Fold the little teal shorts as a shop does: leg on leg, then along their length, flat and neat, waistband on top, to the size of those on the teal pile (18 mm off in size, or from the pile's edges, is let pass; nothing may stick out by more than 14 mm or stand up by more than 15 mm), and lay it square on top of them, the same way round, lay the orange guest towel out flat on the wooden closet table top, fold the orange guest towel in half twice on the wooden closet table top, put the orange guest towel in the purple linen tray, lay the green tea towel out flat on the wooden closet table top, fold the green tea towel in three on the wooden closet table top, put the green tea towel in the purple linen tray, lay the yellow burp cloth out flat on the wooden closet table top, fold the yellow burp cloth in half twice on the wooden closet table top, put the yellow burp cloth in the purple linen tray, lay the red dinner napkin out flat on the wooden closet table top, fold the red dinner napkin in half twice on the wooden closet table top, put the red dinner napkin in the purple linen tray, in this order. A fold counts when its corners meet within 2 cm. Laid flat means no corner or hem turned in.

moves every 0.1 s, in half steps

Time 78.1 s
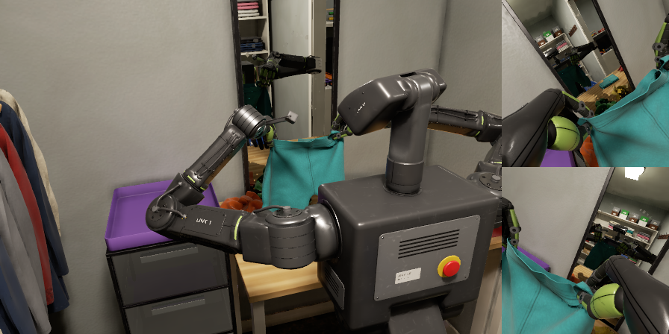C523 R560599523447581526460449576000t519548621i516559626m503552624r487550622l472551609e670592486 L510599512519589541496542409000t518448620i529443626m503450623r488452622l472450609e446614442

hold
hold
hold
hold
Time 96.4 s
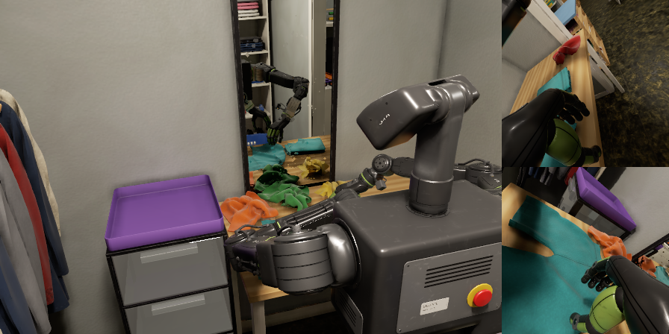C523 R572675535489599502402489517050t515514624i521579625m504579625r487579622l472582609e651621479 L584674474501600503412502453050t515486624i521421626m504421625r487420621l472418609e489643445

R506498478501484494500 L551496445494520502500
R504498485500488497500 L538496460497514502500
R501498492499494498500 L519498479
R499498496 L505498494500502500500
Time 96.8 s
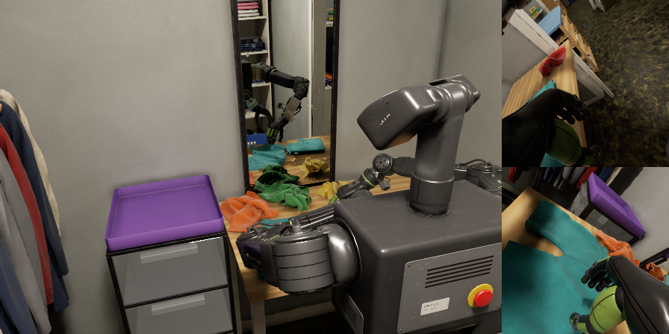C523 R573675533491600501401491510050t515514624i521579625m504579625r487579622l472582609e652621479 L591673468499600500408499461050t515486624i521421626m504421625r487420621l472418609e496643448

R498498497 L499498498
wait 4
R499498498
hold
hold
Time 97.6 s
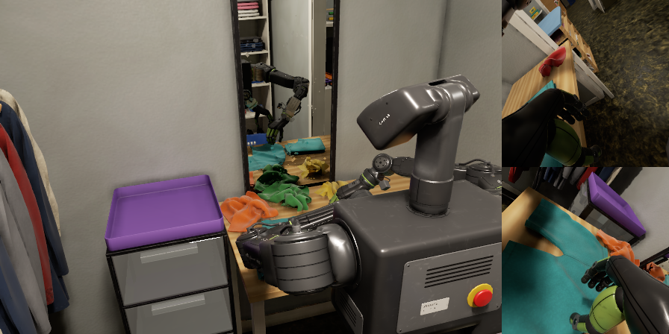C523 R573676533491600501401491510050t515514624i521579625m504579625r487579622l472582609e652621479 L591673468500600500408500461050t515486624i521421626m504421625r487420621l472418609e496643448

hold
B506500500
B517500500
R497500502 B530501500
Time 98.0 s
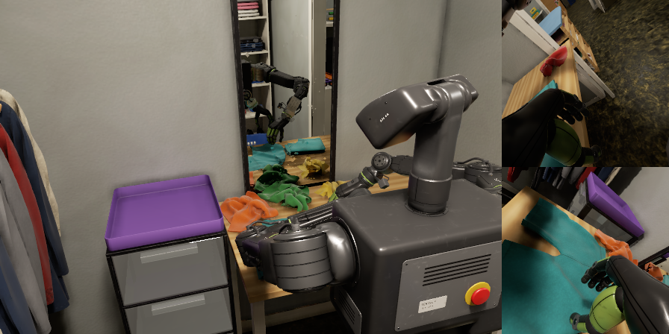C523 R572675536491600502401491510050t515514624i521579625m504579625r487579622l472582609e651621482 L591673471499600501408500461050t515486624i521421626m504421625r487420621l472418609e495643451

L496502508499500498500 B540501500
B546501500
B549501501
B548501501
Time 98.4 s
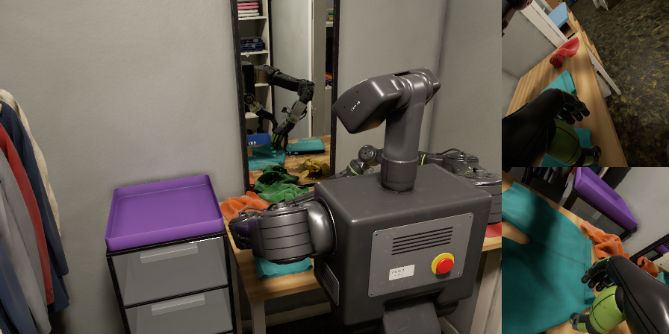C523 R566676557491600501401491510050t515514624i521579625m504579625r487579622l472582609e646621500 L585674492500600500408500461050t515486624i521421626m504421625r487420621l472418609e490644469

B544501500
B536501500
L500496493 B526500500
B515500500
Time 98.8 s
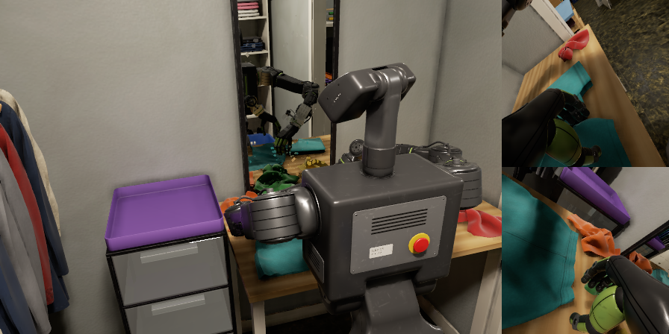C523 R563676571491600501401491510050t515514624i521579625m504579625r487579622l472582609e643621515 L581674506500600500408500461050t515486624i521421626m504421625r487420621l472418609e487644484

hold
hold
hold
hold
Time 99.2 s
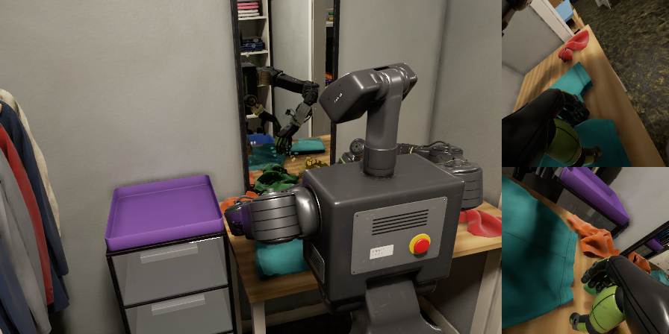C523 R563675570491600501401491510050t515514624i521579625m504579625r487579622l472582609e642621517 L582673505500600500408500461050t515486624i521421626m504421625r487420621l472418609e486644486

hold
hold
hold
hold
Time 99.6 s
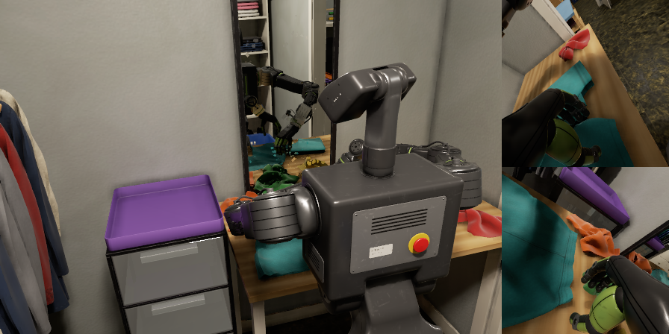C523 R563676571491600501401491510050t515514624i521579625m504579625r487579622l472582609e642621517 L581673506500600500408500461050t515486624i521421626m504421625r487420621l472418609e486643486

hold
hold
R496504498t500501500l500499500 L504506499t500499500i500501500l500501500
R493512498m500499500r500499500l500498500 L512516499498500501500r500502500l500502500
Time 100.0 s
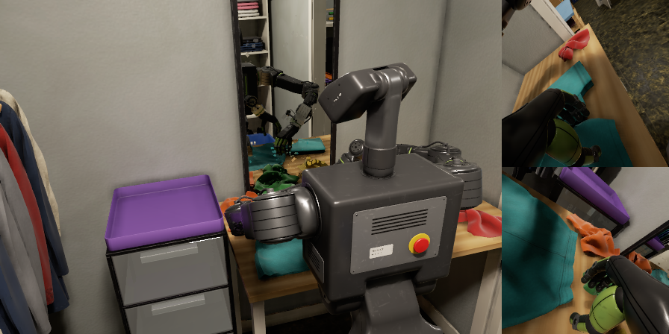C523 R562677571491600501401491510050t515514624i521579625m504579625r487579622l472582609e642621517 L582674506500600500408500461050t515485624i521421626m504421625r487420621l472418609e487644486

R492522496t501506500i500497500m500498500 L519526499500500503500t500495500i500503500m500502500
R491526494t500503500m500497500r500498500l500498500 L522532499500500503500t500497500m500503500r500503500l500503500
R489528495t501507500i500496500r500498500 L519534499498500504500t500493499i500504499
R490526497t500499500i500500501m500499500r500497500l500498500 L516534498498500504500t500501500i500501500m500501500r500502500
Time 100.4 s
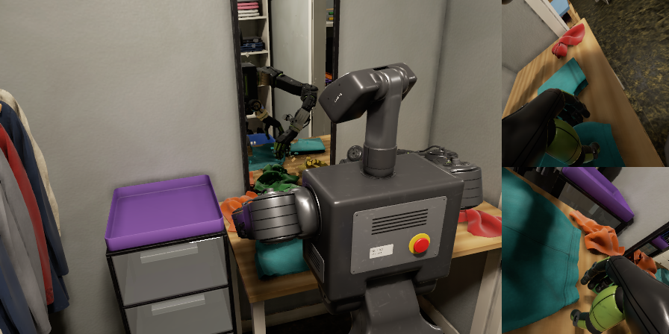C523 R561683571491600501401491510041t515520624i521576625m504576625r487577622l473579609e640624517 L587682506497600499408496461041t515480624i521425625m504424625r488423621l472421609e491646485

R495524496500498500500t500504500i500498500m500498500r500498500 L510532497500500503500t500496500i500503500m500501500
R496524495t500498500i500499500m500499500 L506530498500500503500t500502501i500500501
R496524495t500499500 L504526499
R499522498 L504524499i500499500
